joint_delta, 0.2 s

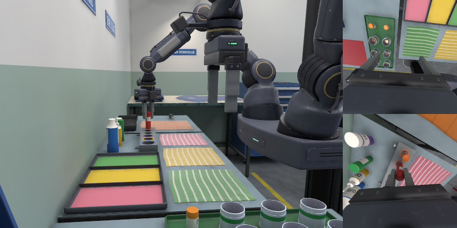R joints 0 40 -11 88 -17 50 63, 522 -280 100, 0 0 -100, -87 -50 0, 22. L joints -6 8 -19 105 -19 63 -5, 387 339 233, 0 0 -100, 0 -100 0, 110. Torso joints 530. Base. Camera 539 829 291, -11 -98 -16, -99 11 0

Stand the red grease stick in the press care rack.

R500502500498500500500496 B500500500
